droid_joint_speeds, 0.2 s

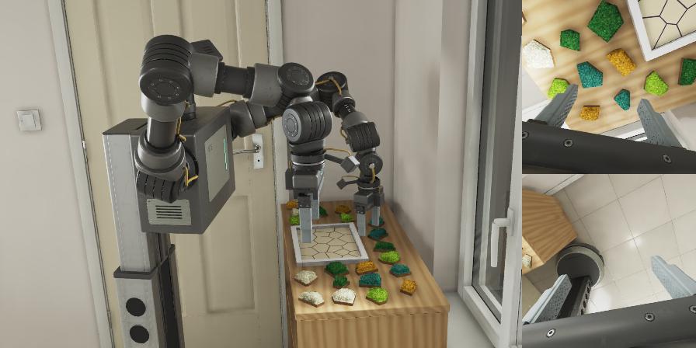R joints -18 144 17 105 -62 45 134, 448 -446 433, 0 0 -100, 0 -100 0, 110. L joints 107 20 -123 98 -61 12 141, 542 187 167, 0 0 -100, 42 91 0, 82. Torso joints 761. Base. Camera 600 -1557 895, -21 93 -30, 98 20 -5

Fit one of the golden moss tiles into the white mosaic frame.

[0.01, 0.00, 0.00, 0.00, -0.01, 0.01, -0.01, 0.00, -0.36, 0.15, -0.30, 0.05, 0.35, -0.41, -0.45, 0.25, -0.005, 0.000, 0.000, 0.00]
